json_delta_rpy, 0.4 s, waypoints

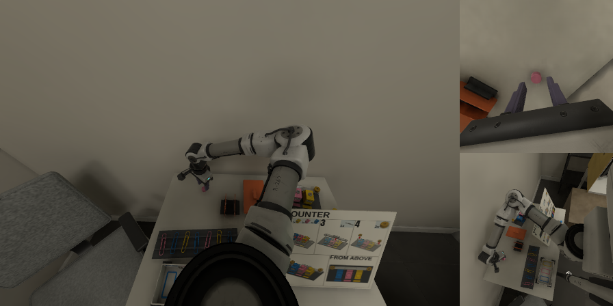R 673 143 45, 0 0 -100, 65 76 0, 42. Base. Camera 251 2 695, 71 2 -71, 2 -100 0

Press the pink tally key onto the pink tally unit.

{"arm": {"position": {"x": -0.5, "y": 0.5, "z": -29.6}, "rotation": {"roll": 0.5, "pitch": 0.0, "yaw": 0.0}}, "base": {"forward": -0.1, "left": 0.0, "turn_left": 0.0}}
